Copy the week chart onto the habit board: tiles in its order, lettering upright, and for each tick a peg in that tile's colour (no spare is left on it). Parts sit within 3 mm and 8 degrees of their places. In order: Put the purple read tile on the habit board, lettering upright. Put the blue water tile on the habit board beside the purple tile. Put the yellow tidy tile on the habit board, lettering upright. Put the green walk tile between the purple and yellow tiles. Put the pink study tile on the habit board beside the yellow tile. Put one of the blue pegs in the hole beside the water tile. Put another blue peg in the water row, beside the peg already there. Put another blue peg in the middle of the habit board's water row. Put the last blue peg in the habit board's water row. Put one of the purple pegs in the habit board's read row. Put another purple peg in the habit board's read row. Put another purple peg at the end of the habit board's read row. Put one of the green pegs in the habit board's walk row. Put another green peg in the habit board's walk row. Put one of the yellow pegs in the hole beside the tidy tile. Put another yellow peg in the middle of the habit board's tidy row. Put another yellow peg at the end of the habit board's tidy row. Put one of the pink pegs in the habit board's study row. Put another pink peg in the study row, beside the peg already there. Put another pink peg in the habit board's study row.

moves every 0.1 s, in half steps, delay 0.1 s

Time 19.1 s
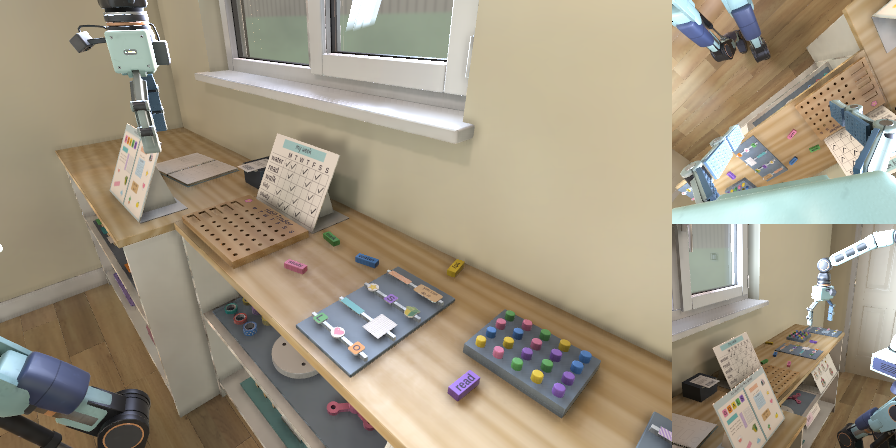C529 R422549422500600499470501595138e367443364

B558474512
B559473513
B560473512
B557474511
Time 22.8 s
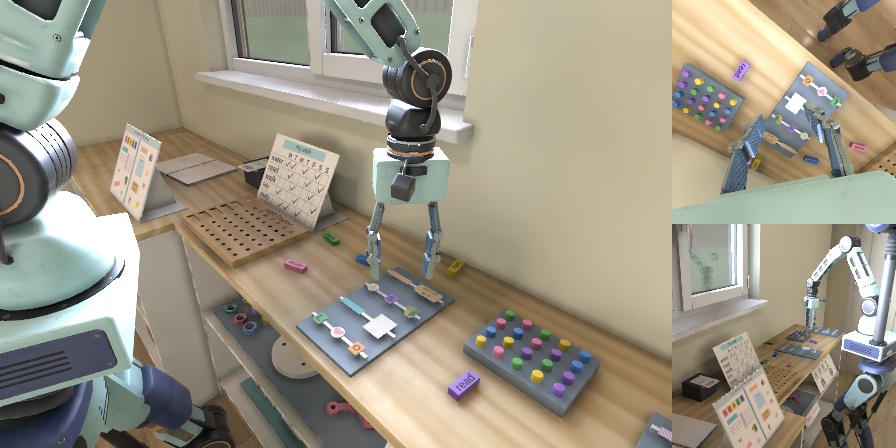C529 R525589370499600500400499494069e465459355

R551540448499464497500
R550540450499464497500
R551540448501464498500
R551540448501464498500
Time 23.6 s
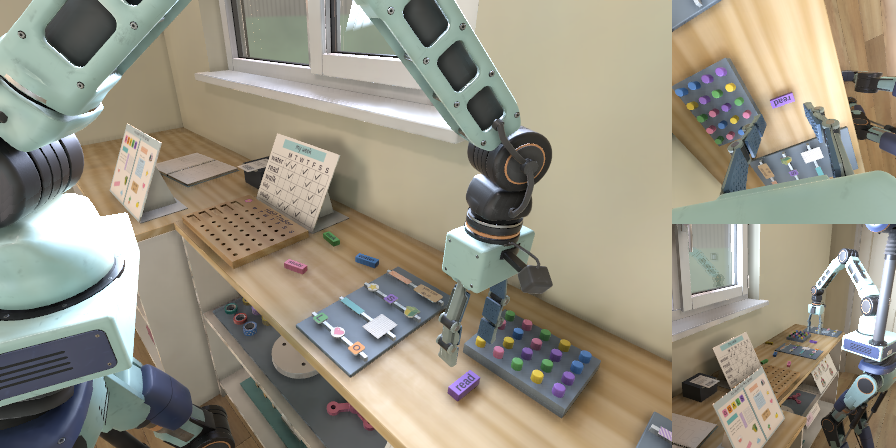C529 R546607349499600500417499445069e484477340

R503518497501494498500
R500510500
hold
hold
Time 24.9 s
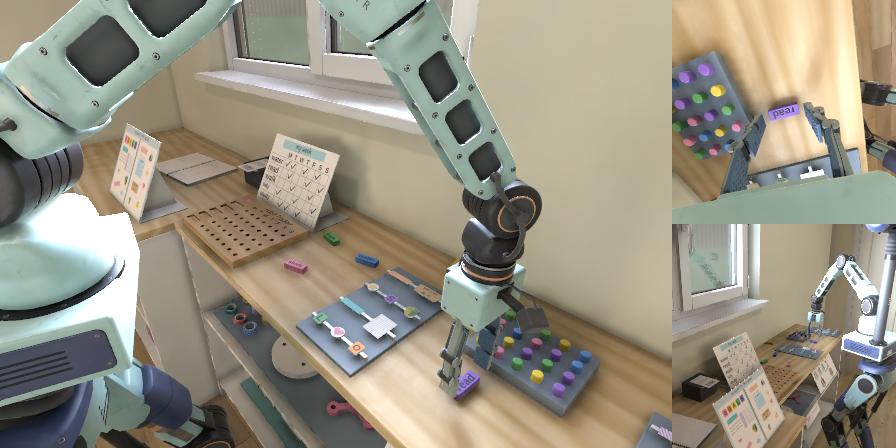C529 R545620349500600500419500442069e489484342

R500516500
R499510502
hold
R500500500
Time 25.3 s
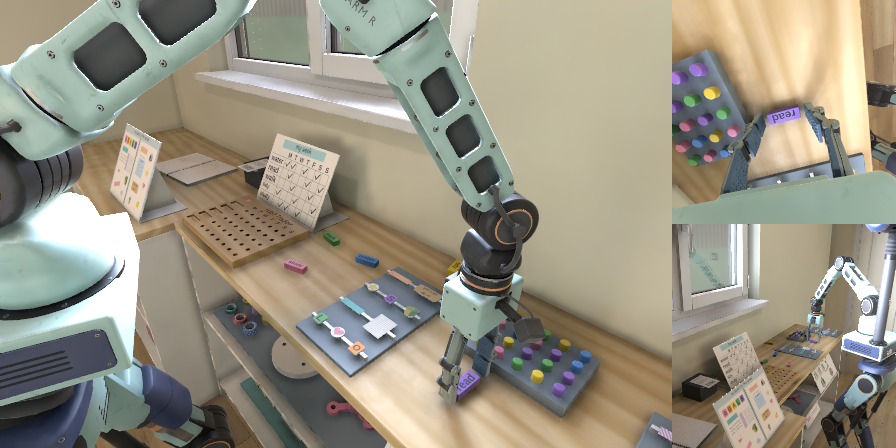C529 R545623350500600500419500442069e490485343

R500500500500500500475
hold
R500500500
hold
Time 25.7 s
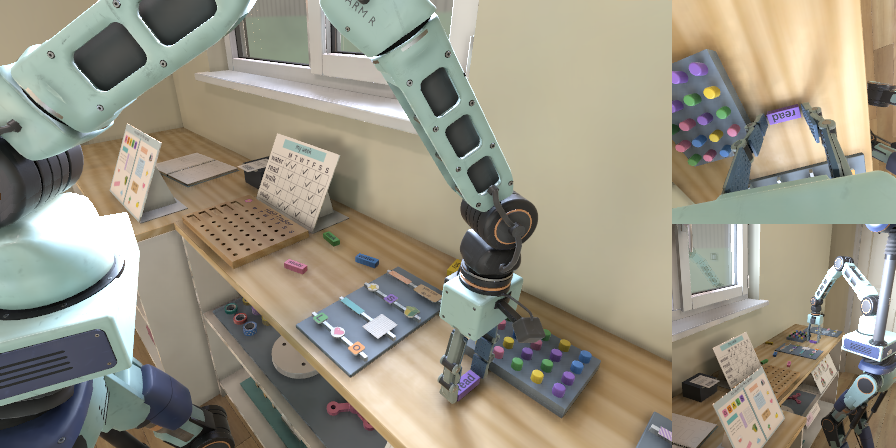C529 R545623350500600500419500442053e490485343

hold
hold
R500498500
R500488500
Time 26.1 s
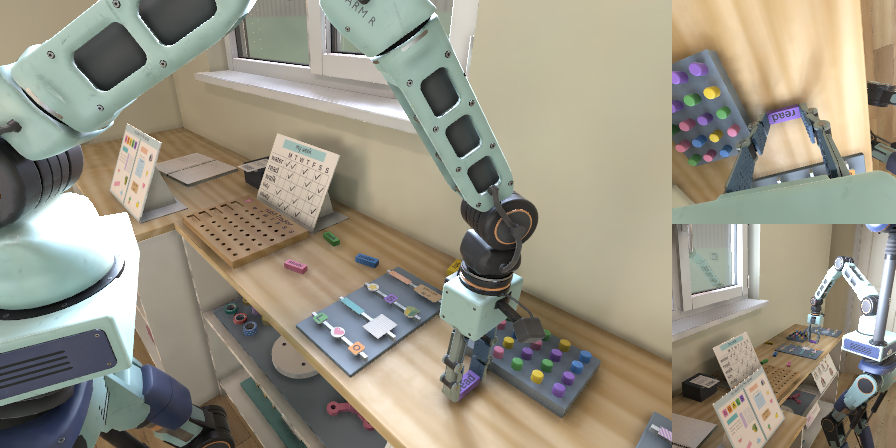C529 R545623349500600500419500442053e490485343

R500476500
R500464500
R498458499
R500462500
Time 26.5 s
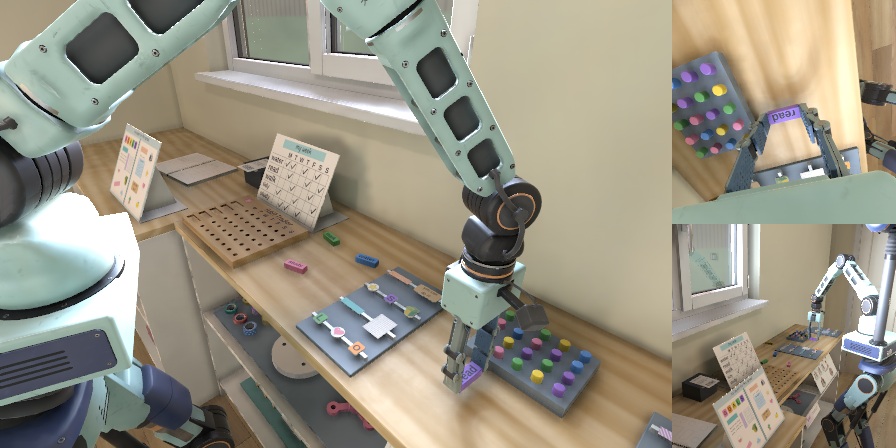C529 R545616349500600500419500442053e487480342

R500472500
R500484500
hold
hold
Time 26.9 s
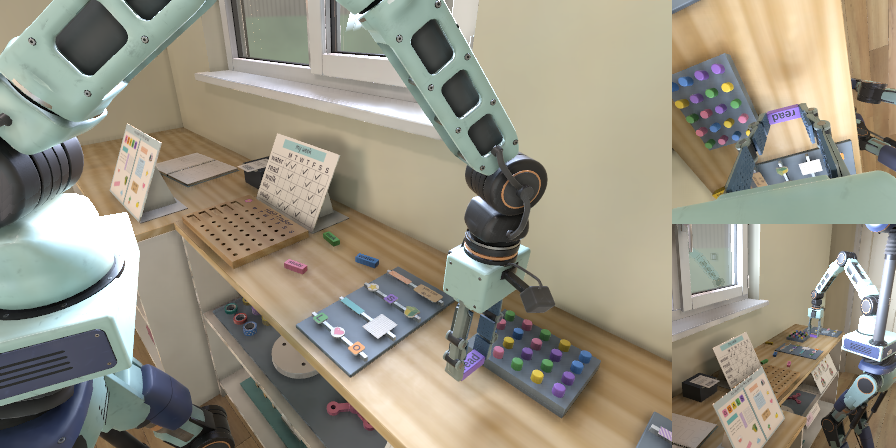C529 R545612350500600500419500442053e485478342

hold
R490494513500504500500
R477486529500508500500
R458478552500514500500
R441476571500520500500
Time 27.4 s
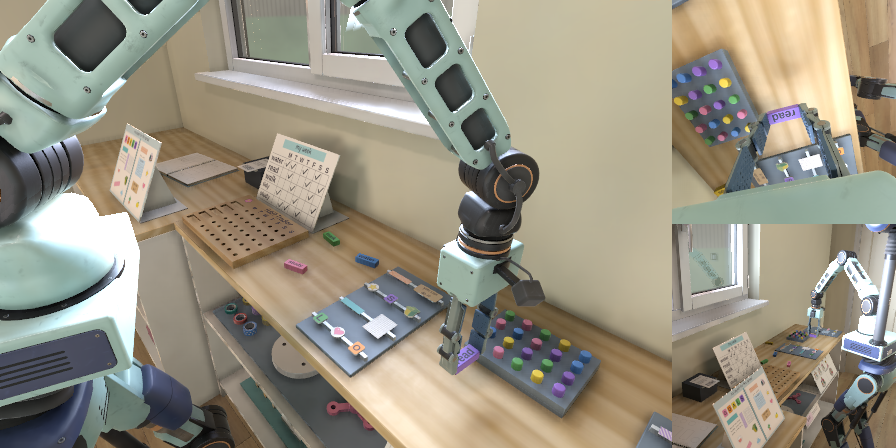C529 R541610354500600500416500445053e482474346

R433482580499522502500
R430492585499522502500
R430498585501522503500
R430500585502522501500
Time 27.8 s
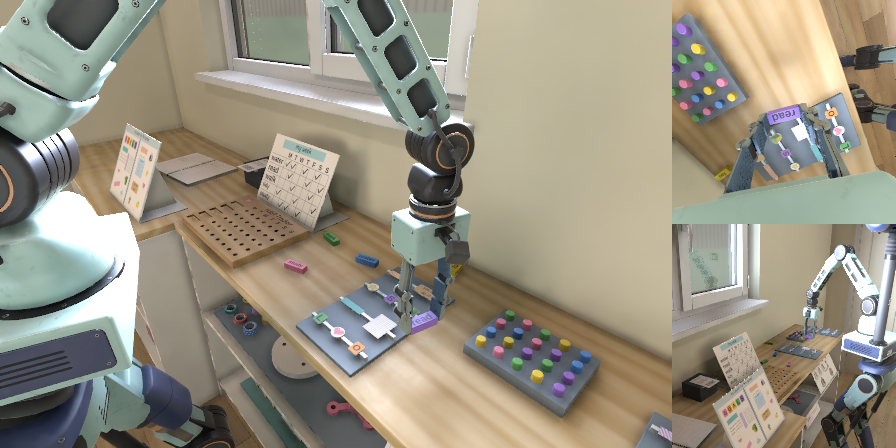C529 R527607372500600499408500460053e474467358

R430500585502522501500
R428500587499524502500
R430498585499524502500
R430500585501522503500e457492560
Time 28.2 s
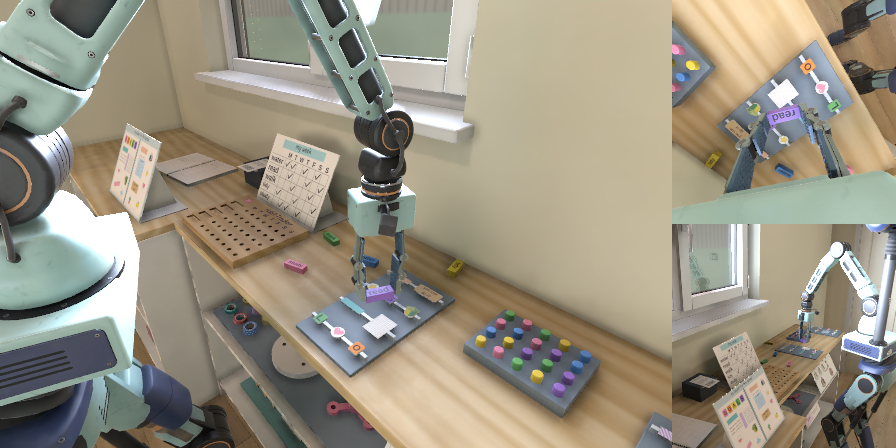C529 R512606391500600499403500477053e466464371

R430500585502522501500e455494559
R429500585500522500500
R429500585500522500500
R431500584502522501500
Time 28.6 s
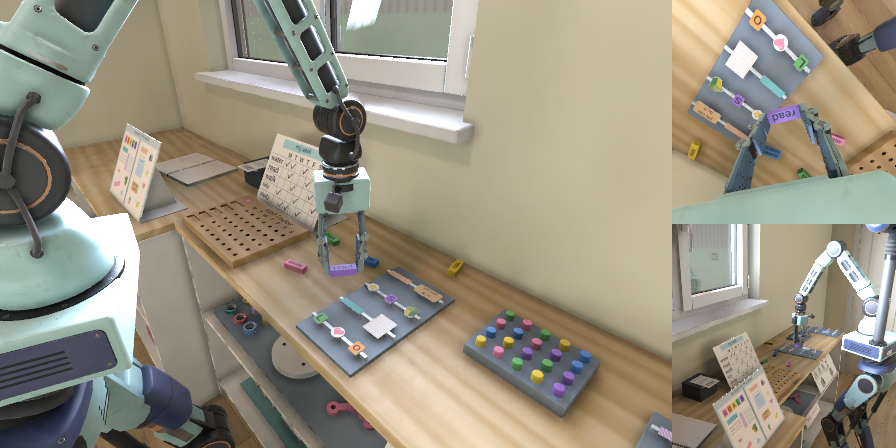C529 R496606410500600499400500495053e455463384

R430500585501522503500
R430500585501522503500
R430500585502522501500
R429498585502522501500
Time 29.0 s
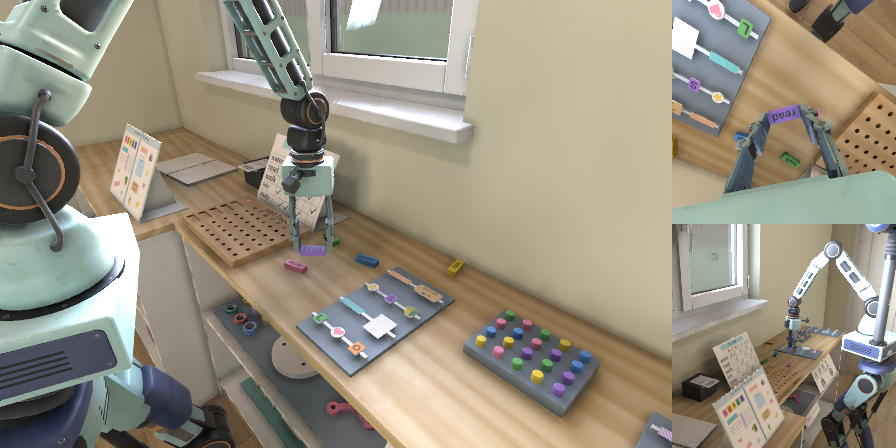C529 R481606429500600500401500512053e445464394

R429498585502524501500
R430500585500524500500
R430500587500522500500
R430500585502522501500
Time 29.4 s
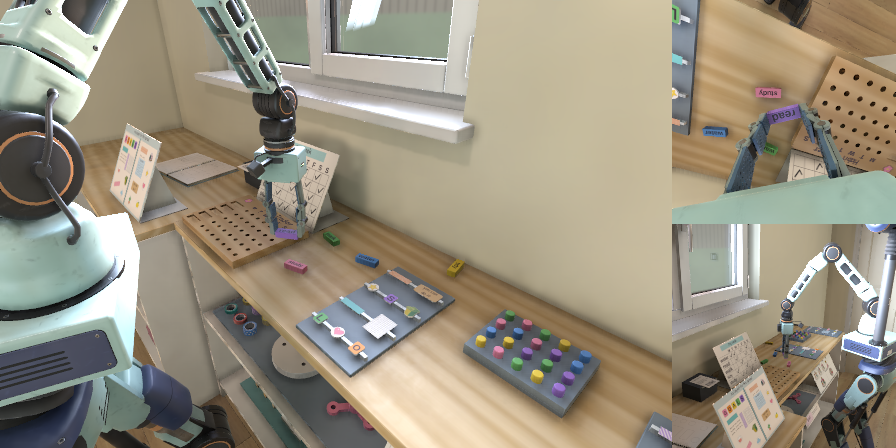C529 R466606448500600500404500529053e434467404

R430500585502522501500
R430500585502522501500e443528541
R430500585502524501500e444532539
R429500585500524500500
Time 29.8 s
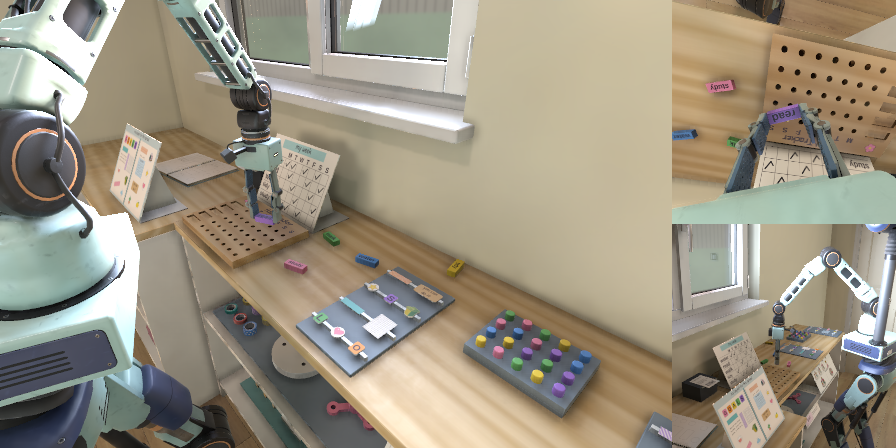C529 R450606467500600500411500545053e422474413

R429500585500522500500
R430500585502522501500
R431500584502522501500
R430500585502522501500
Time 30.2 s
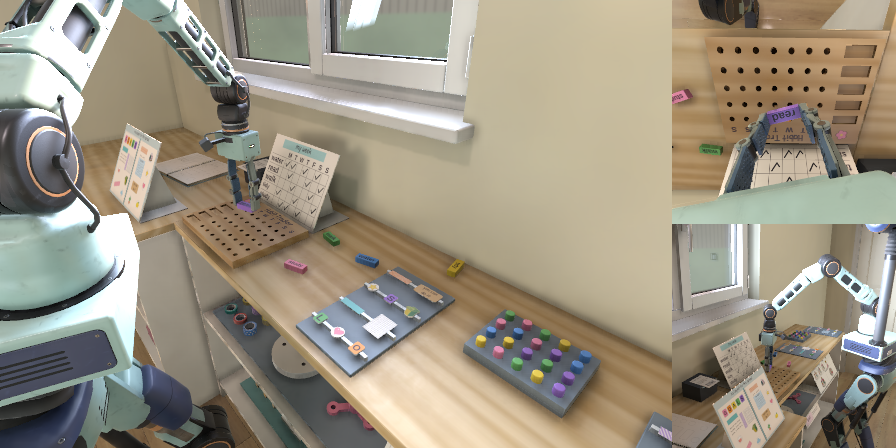C529 R435606486500600499420500561053e412484421

R430500585502522501500
R435502581502522501500
R448510565502520501500
R465520546502516501500
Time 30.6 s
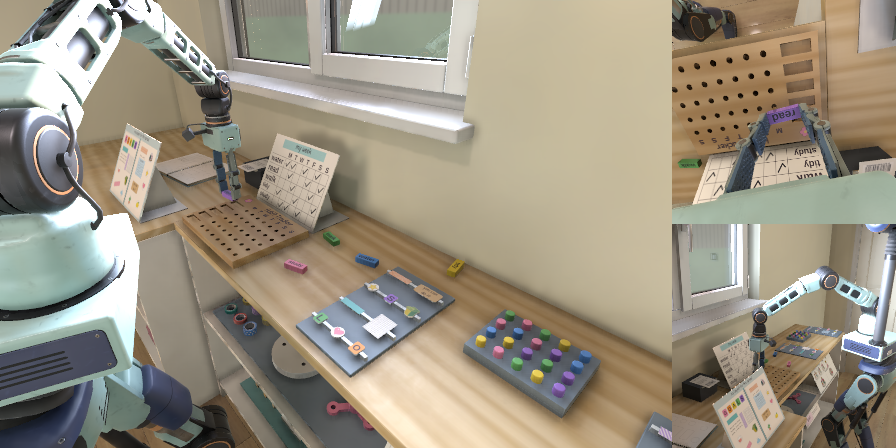C529 R420606504500600499432501573053e406498428

R481524524502510501500
R494520508502504501500
R499510502502502501500
R502502501
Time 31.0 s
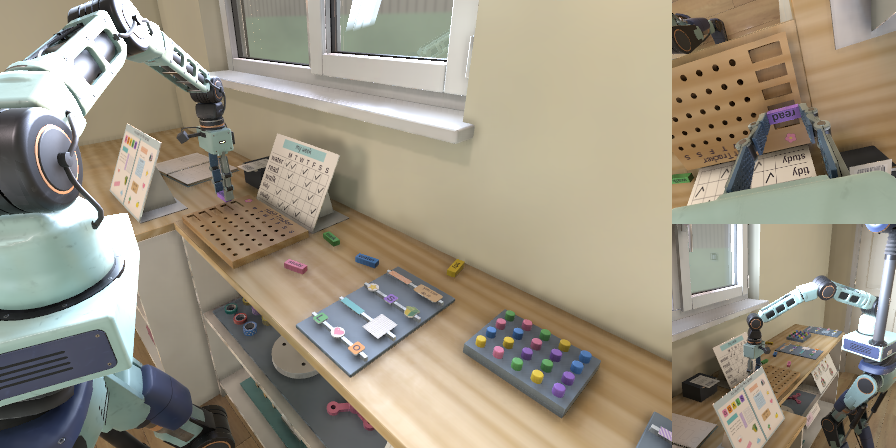C529 R416611508500600500437500577053e405503430

hold
hold
R501500498
hold
R500500500
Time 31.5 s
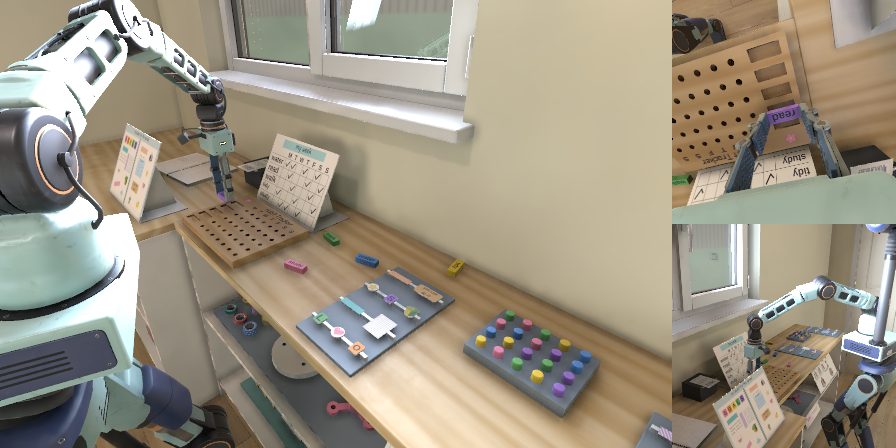C529 R417611508500600500437500578053e405503430

hold
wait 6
R502510496
R502522494500498500500
R502526494
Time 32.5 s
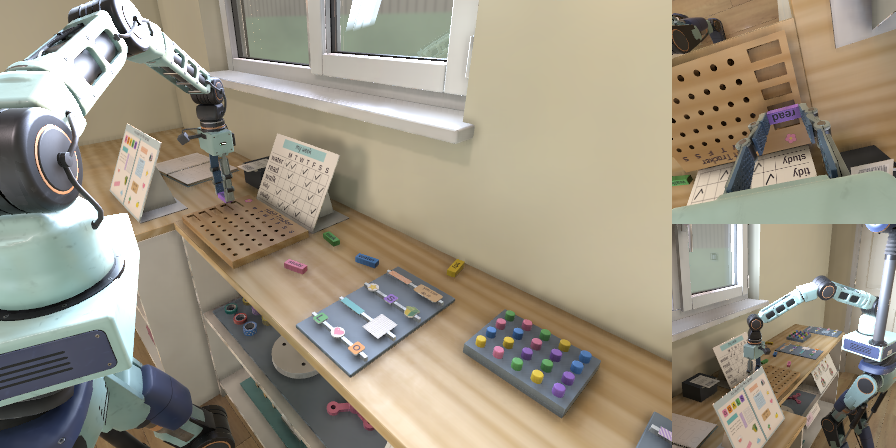C529 R417612508500600500437500578053e405504430

R503524497
R501520498
R500516500
R499512502
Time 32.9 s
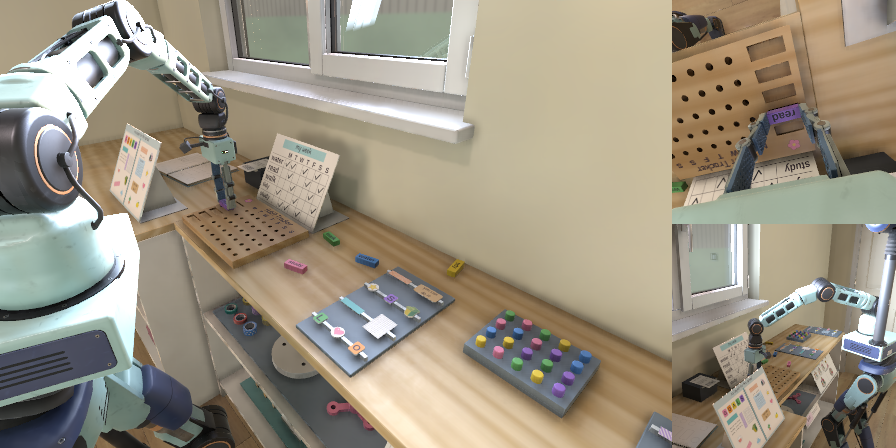C529 R417617507500600500436500577053e405506431

R500512500
R500508500
hold
hold
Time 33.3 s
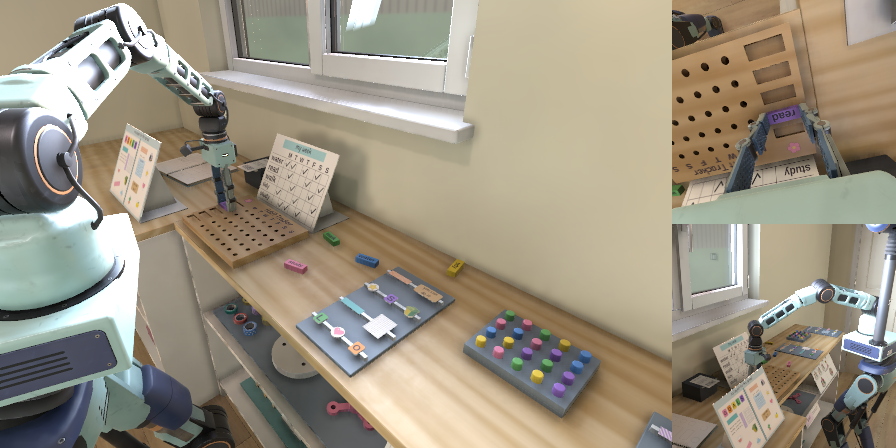C529 R417619507500600500436500577053e405507431

R500506500500500500515
R500506500500500500509
R500504500
hold
R501490498
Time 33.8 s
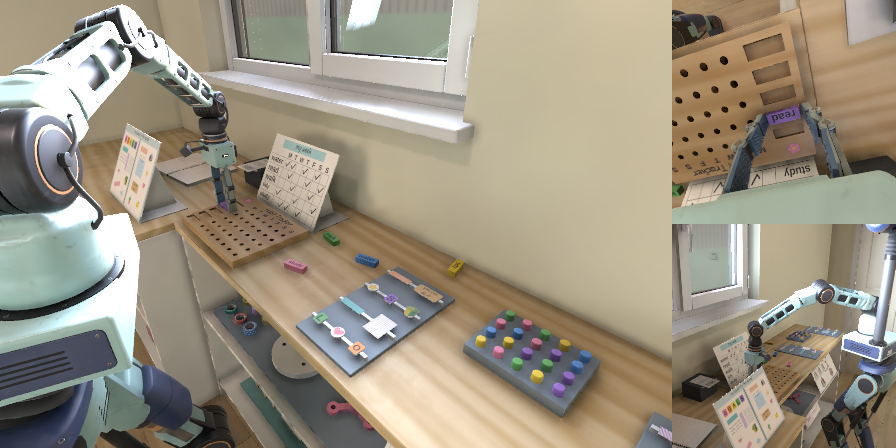C529 R417619507500600500436500577062e405508431

R500472500
R511452494500498500507
R531440479
R555452458500496500500
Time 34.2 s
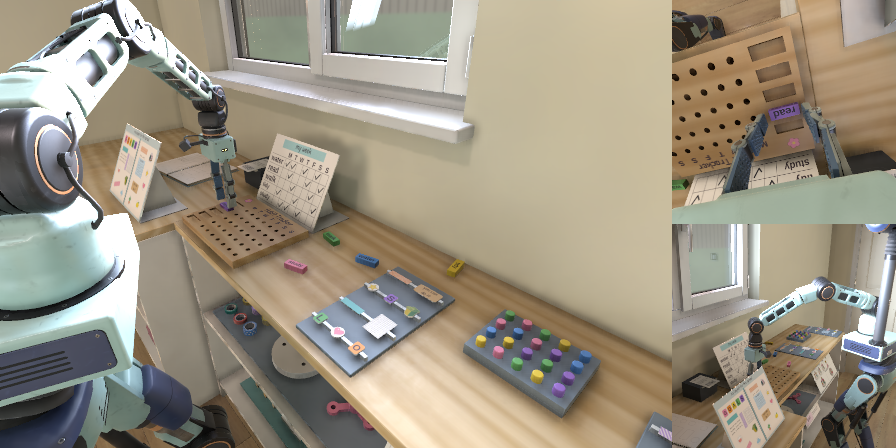C529 R419612506500600500436500577067e407499428

R574476445500494500500e526440476
R585496439500494500500e531454479
R588500438498496499500e540460478
R589500434498496499500e546464479
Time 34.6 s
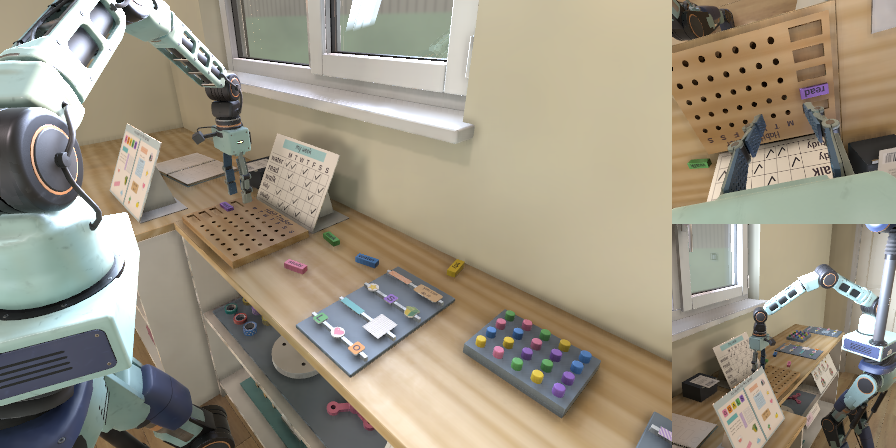C529 R436607494500600501433500574069e414488423

R587500435498494499500e546468479
R589500436498494499500e546474479
R588500438500494500500e546476479
R588500438500496500500
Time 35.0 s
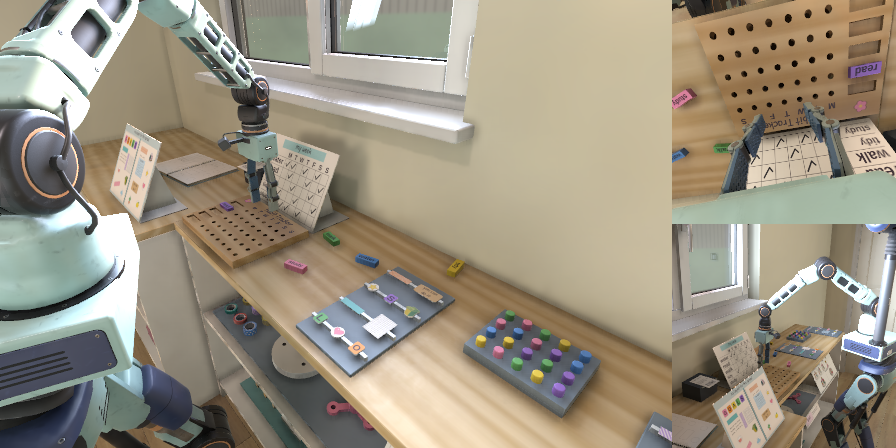C529 R455607480500600500430500571069e425481418

R586500437498496499500
R588498438498494499500
R586500437498494499500
R589500436498494499500
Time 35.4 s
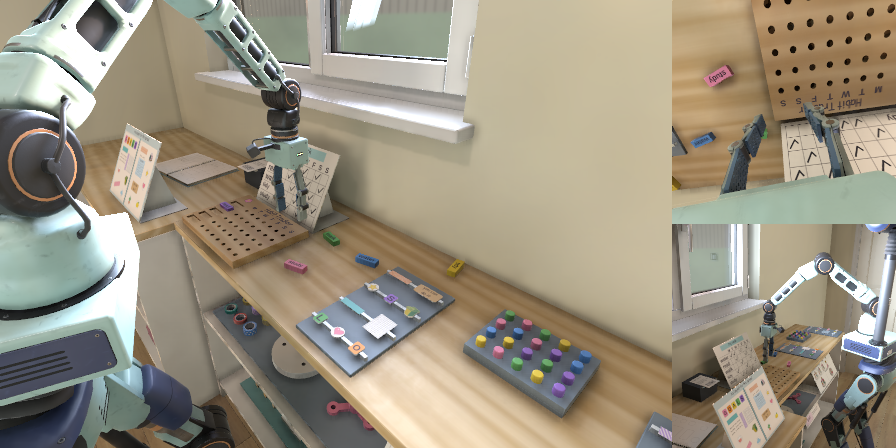C529 R474607465500600500427500568069e436478413

R589500436500496500500
R589500436501496498500
R588500438501494498500
R585500439498494499500
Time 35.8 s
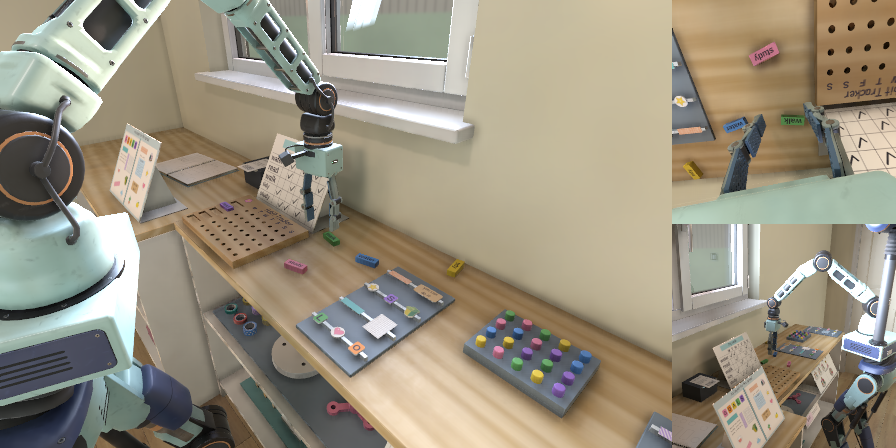C529 R494607451500600501424500565069e449477406

R588504438498494499500
R575516447
R548536464500496500500
R526542481
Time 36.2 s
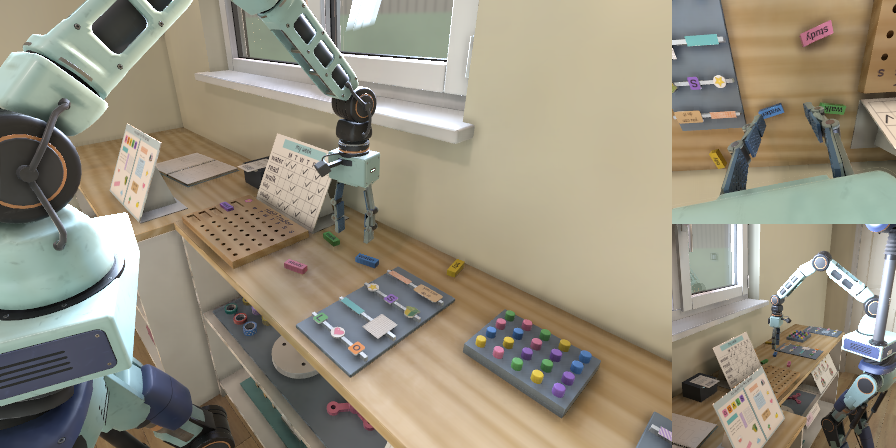C529 R511610439500600500422500562069e459480402

R509534493
R503518499
hold
hold
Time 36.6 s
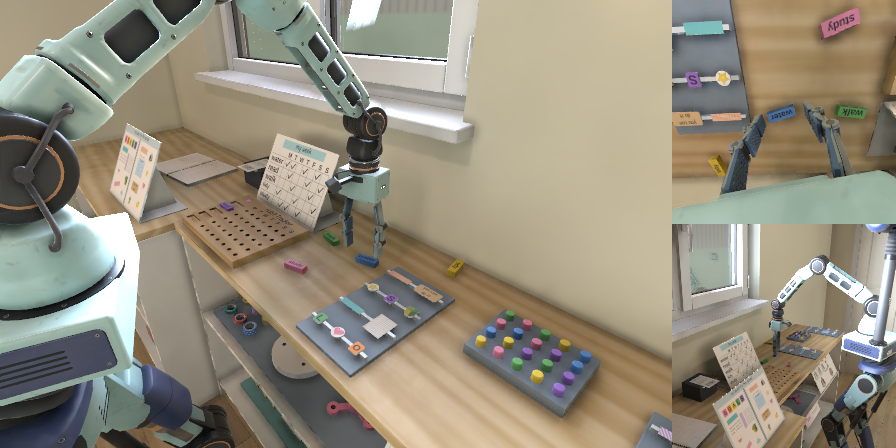C529 R513616437500600500421500561069e462483402

hold
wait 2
R508502501500494500500
R514504504500490500500
R514506504500492500500
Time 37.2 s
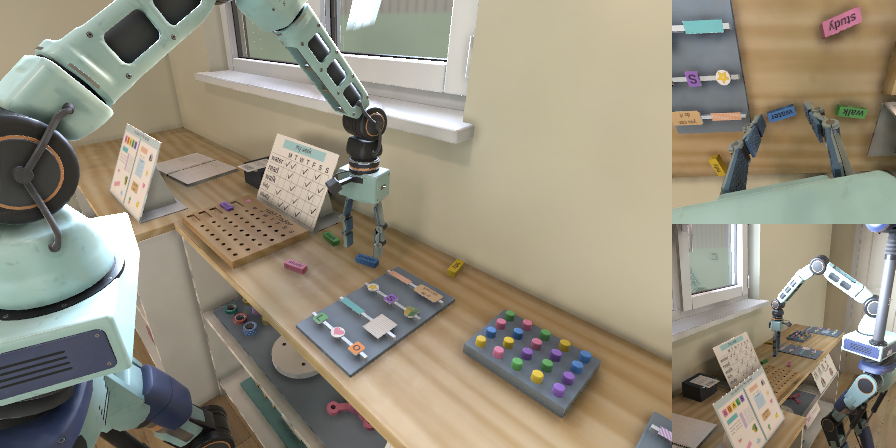C529 R514616437500600500419500559069e463484402

R508506501500494500500
R504510502
R502516501
R500518500
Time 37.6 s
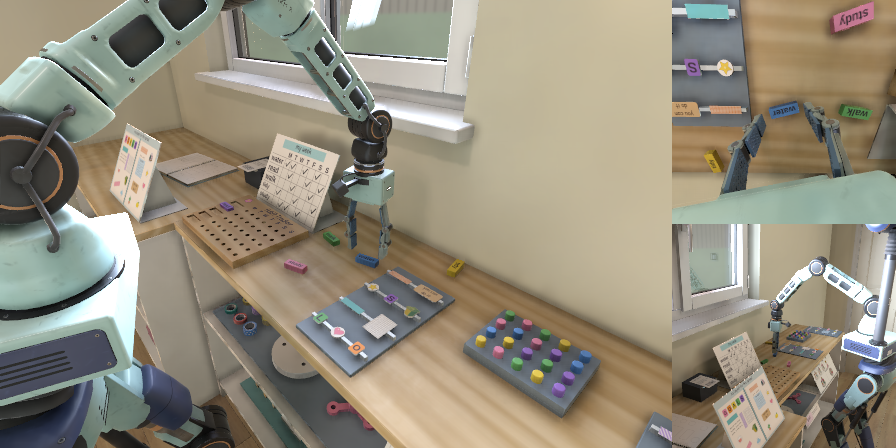C529 R515618438500600500417500556069e464486403

R498518499
R500518500
R500518500e498512510
R500510500e496508509
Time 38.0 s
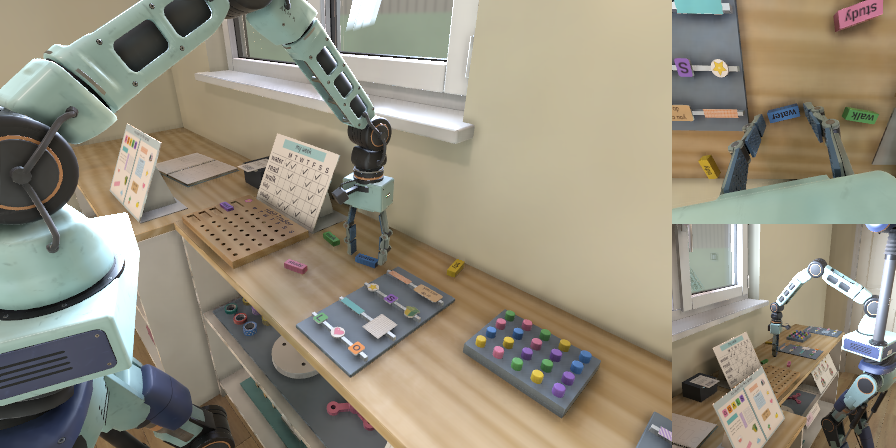C529 R515622438500600500417500556069e465489404

Re498502504
hold
R500500500500500500475
hold
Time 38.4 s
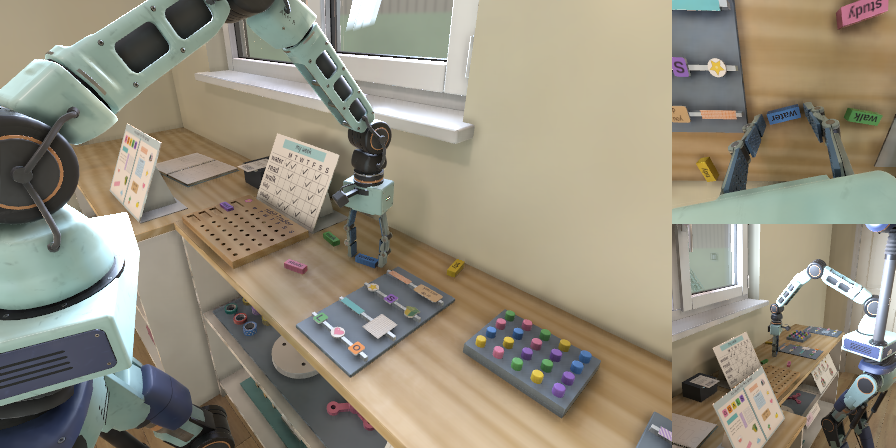C529 R515623438500600500417500556069e465489404

hold
hold
hold
hold
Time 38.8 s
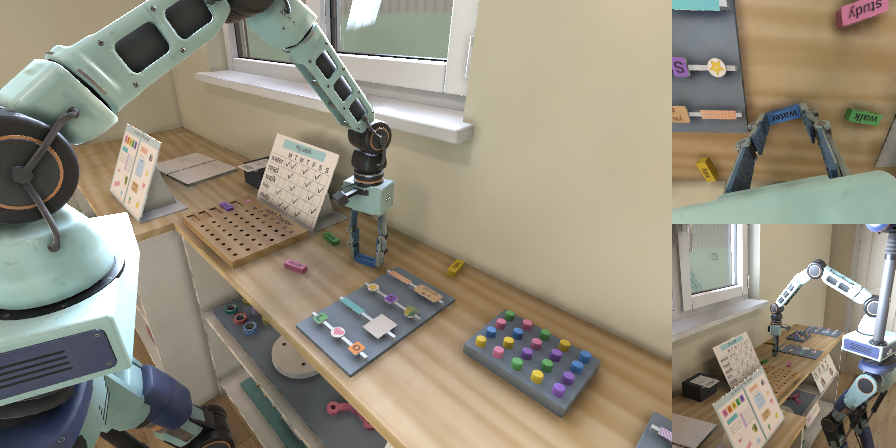C529 R515623438500600500417500556053e465489405

R500498500
R500490500
R500478500
R500464500
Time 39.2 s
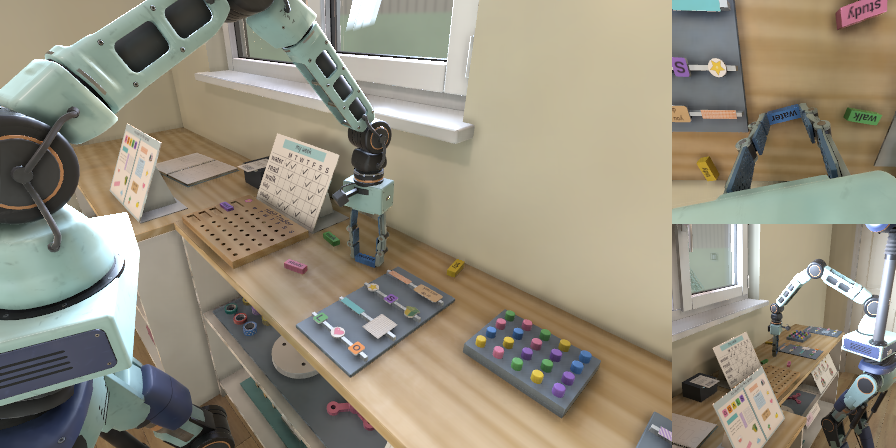C529 R515621438500600500417500556053e464487404

R500456500
R500460500
R500470500
R500484500
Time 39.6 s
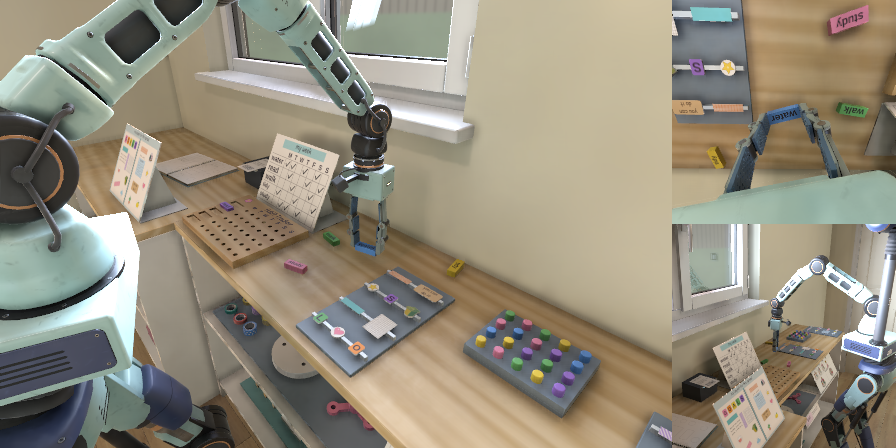C529 R515613438500600500417500556053e462482402

hold
hold
R486494512500502500500
R467486525
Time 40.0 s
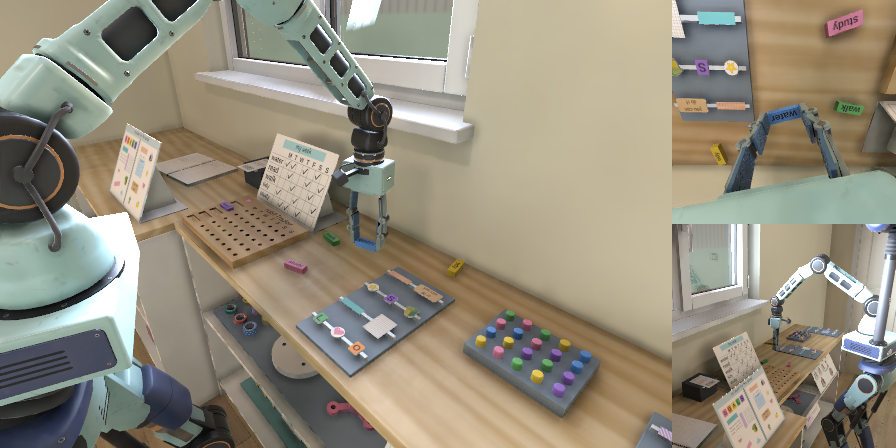C529 R515611438500600500417500556053e461482402

R444480543498504499500
R429480559500506500500
R419486567500508500500
R416494568499508502500
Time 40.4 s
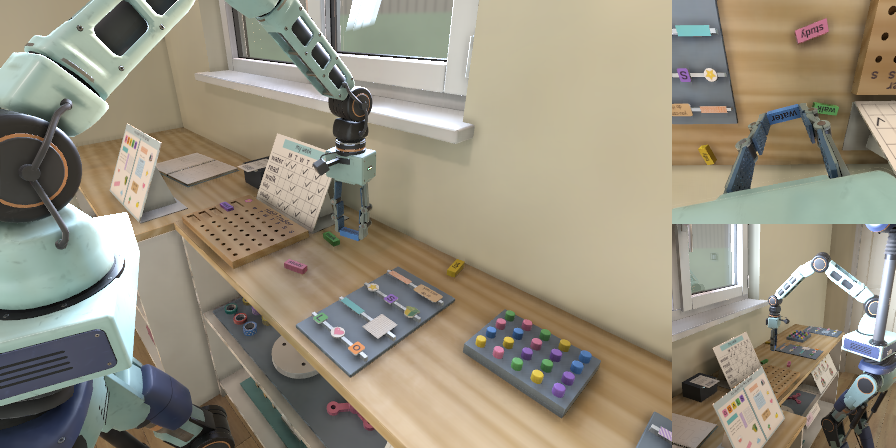C529 R502607449501600500420500560053e450479407

R415498570499506502500
R414500568500506500500
R414502568502506501500
R413502569502506501500
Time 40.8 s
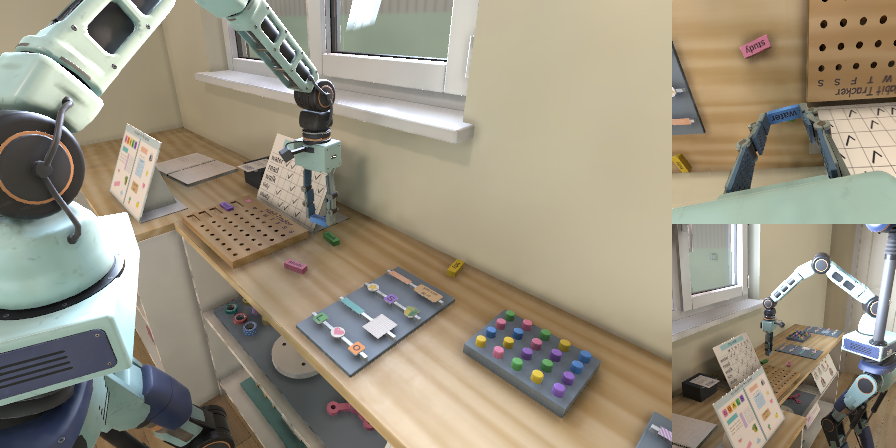C529 R483607464500600499423501564053e439480414

R416500568502508501500
R414500568500508500500
R414500568500506500500e446526529
R415500570502506501500e448530530
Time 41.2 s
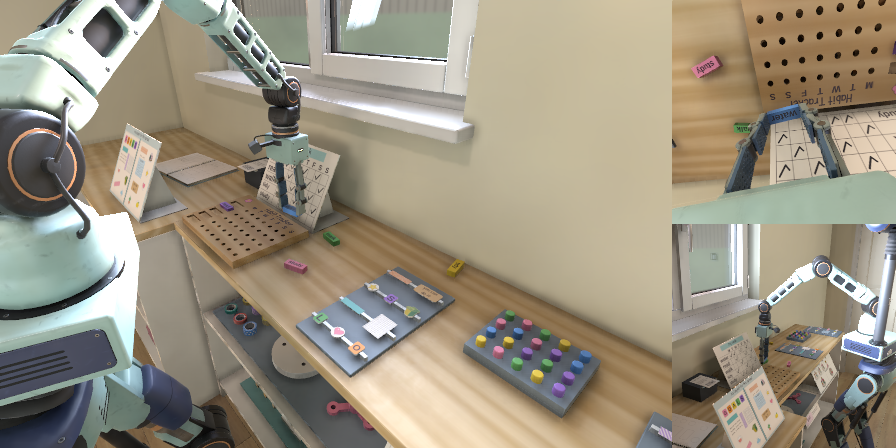C529 R465607479500600499427501568053e428484420

R415502570502508501500
R416502568502508501500
R414502568502506501500
R416500568502506501500
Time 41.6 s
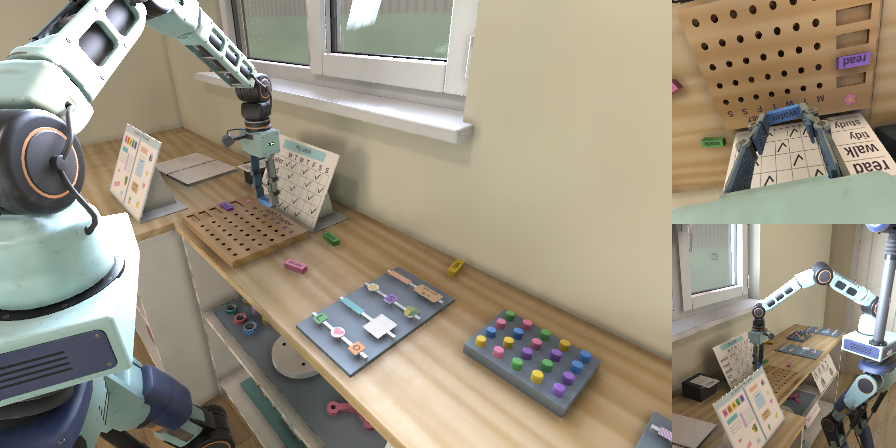C529 R446607495500600500431500572053e418492425

R416500568500506500500
R420504565499506502500
R434518552501506503500
R456532536502506501500
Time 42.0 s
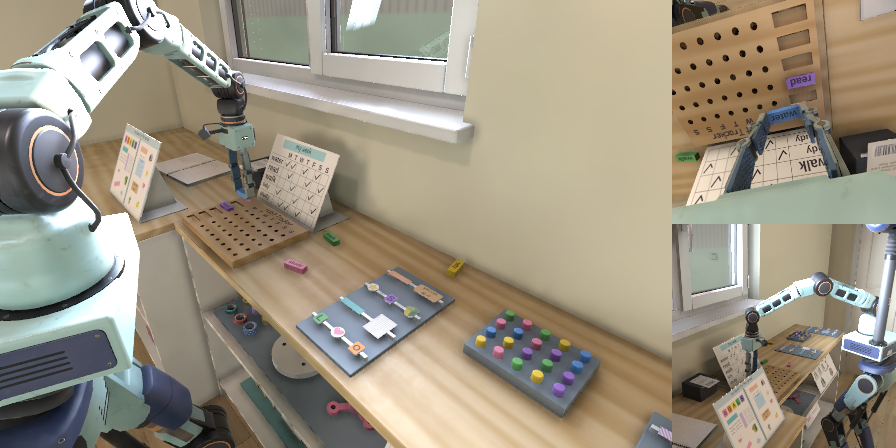C529 R428608509500600499434501575053e411506431

R479532519502504501500
R495522507
R502510501
hold
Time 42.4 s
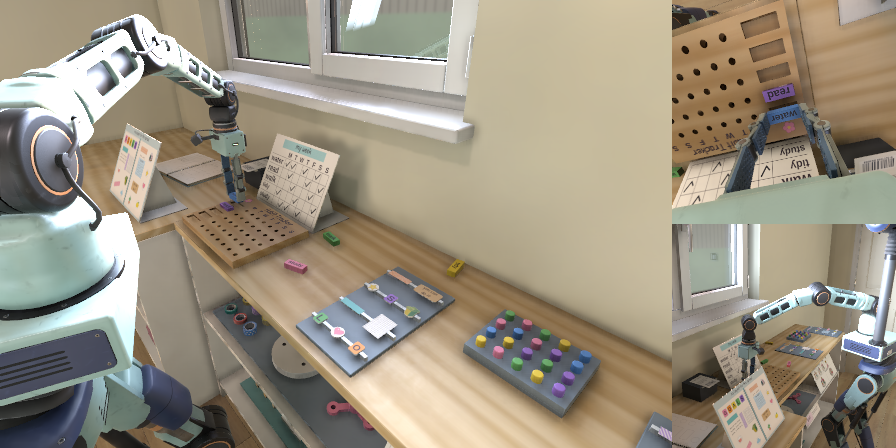C529 R424614513500600500436500577053e410511432

hold
hold
hold
R501512498
R501520498
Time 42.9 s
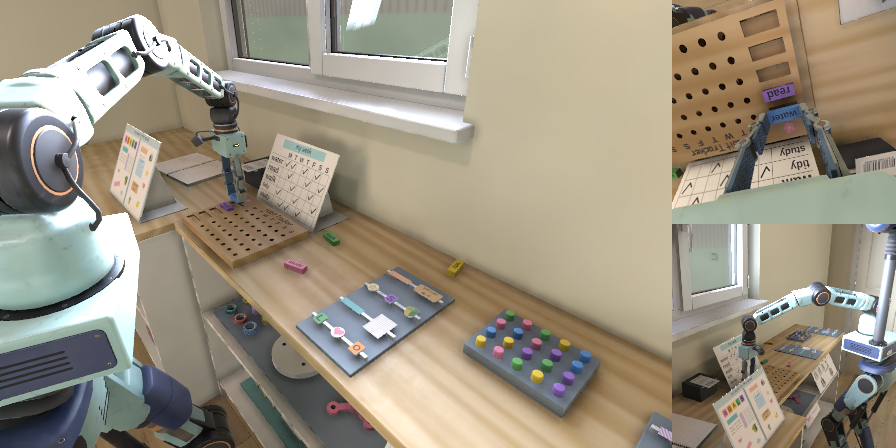C529 R424615513500600500436500577053e410512432

R500522500
R499516502
R500514500
R500518500
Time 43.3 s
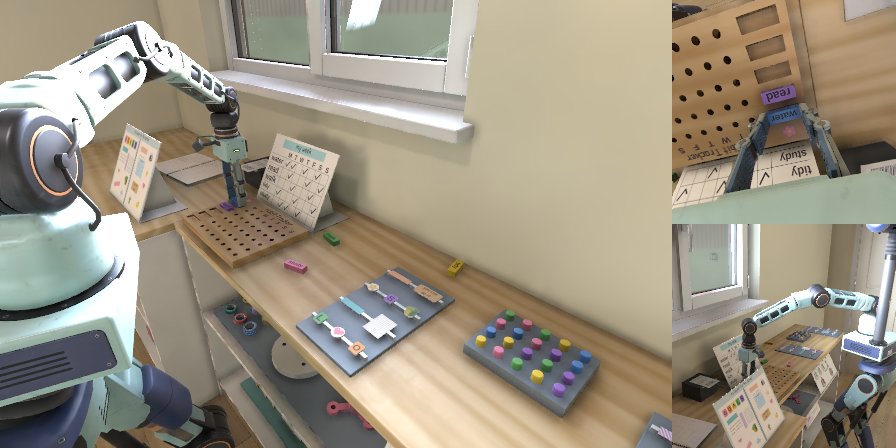C529 R424617513500600500436500577053e410514433

hold
hold
hold
R503508499500500500515
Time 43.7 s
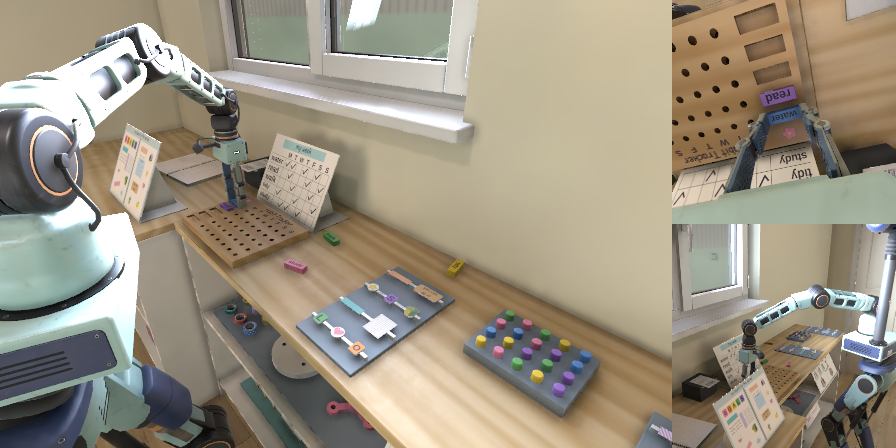C529 R424619513500600500436500577053e411515433

R503508499500500500509
hold
hold
R500500500
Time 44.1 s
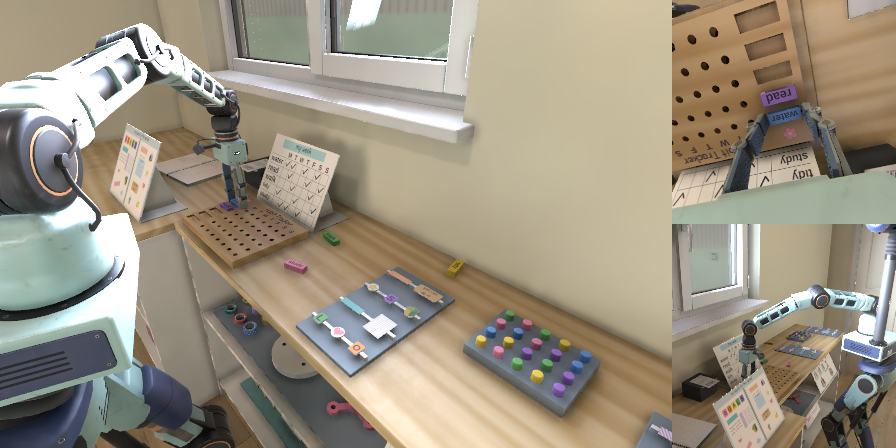C529 R424619512500600500436500577062e411515433

R500484500
R503464499500500500473
R516444487503500499500
R534440467
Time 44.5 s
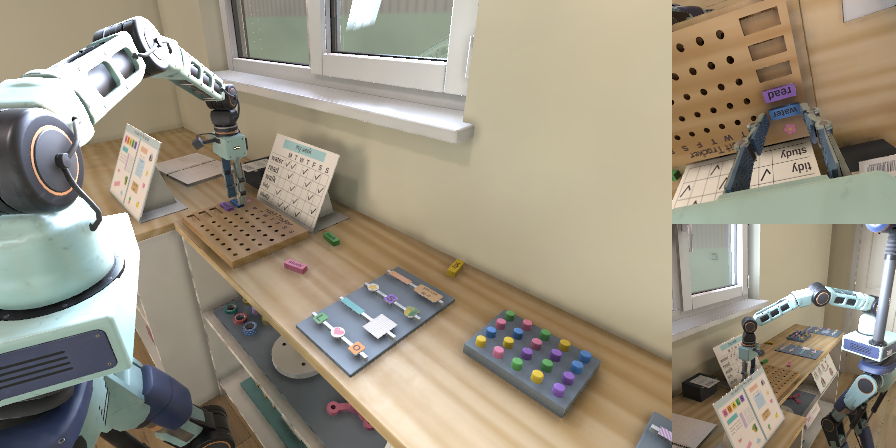C529 R425613511500600501436500577045e411508431

R553458447503498497500
R570486434502496494500
R577500428502496496500e516440472
R577500428503496497500e523446473
